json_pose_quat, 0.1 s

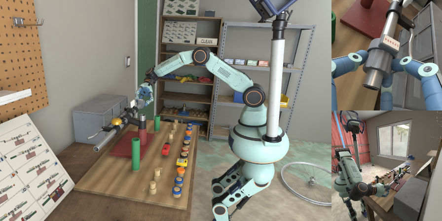R 619 105 1027, 8 85 -53, 100 -5 8, 27, tips 0 -38 145, 11 8 144, -11 6 144. Base. Camera 267 1244 1410, 16 -93 -34, -98 -18 5
{"arm": {"position": [0.619, 0.105, 1.027], "rotation": [0.309, -0.618, -0.617, -0.376], "gripper": 0.027, "thumb": [0.000, -0.038, 0.145], "index": [0.011, 0.008, 0.144], "middle": [-0.011, 0.006, 0.144]}, "base": [0.000, 0.000, 0.000]}

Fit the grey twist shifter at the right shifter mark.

{"arm": {"position": [0.619, 0.108, 1.027], "rotation": [0.309, -0.619, -0.617, -0.376], "gripper": 0.012, "thumb": [0.000, -0.022, 0.141], "index": [0.009, 0.001, 0.141], "middle": [-0.007, -0.002, 0.139]}}
